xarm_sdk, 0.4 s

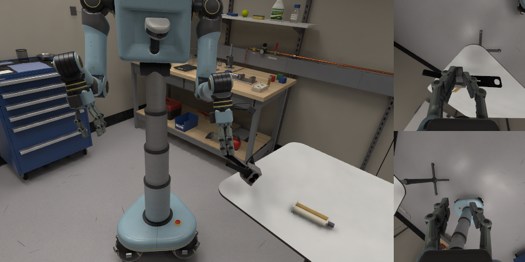R 467 -191 190, 19 25 -95, -14 -95 -27, 45. L 539 258 160, 37 14 -92, -90 31 -32, 16. Camera 1250 48 619, -88 12 -47, 11 99 6
right.set_servo_cartesian([466.7, -191.3, 190.2, -164.0, -8.4, -10.6])
right.set_gripper_position(371)
left.set_servo_cartesian([539.3, 257.5, 160.4, -161.0, 14.0, -104.6])
left.set_gripper_position(127)

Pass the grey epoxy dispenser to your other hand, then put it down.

right.set_servo_cartesian([441.5, -163.2, 205.4, -154.9, -9.2, -15.7])
left.set_servo_cartesian([533.2, 212.1, 186.0, -164.7, -5.3, -85.8])
left.set_gripper_position(1)
